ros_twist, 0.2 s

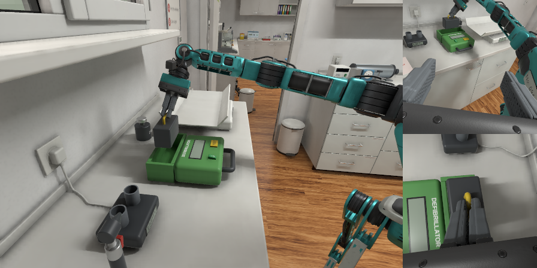R 508 -642 199, 55 27 -79, 69 -68 25, 7. L 268 93 384, 12 -95 -28, -99 -12 -2, 94. Camera 815 -53 468, -54 -70 -46, -80 61 1

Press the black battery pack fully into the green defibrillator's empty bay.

right_twist: {linear: {x: -0.013, y: -0.024, z: -0.029}, angular: {x: 0.00, y: 0.00, z: -0.03}}
right_gripper: {position: 0.000}
left_twist: {linear: {x: 0.000, y: 0.000, z: 0.000}, angular: {x: 0.00, y: 0.00, z: 0.00}}
left_gripper: {position: 0.094}
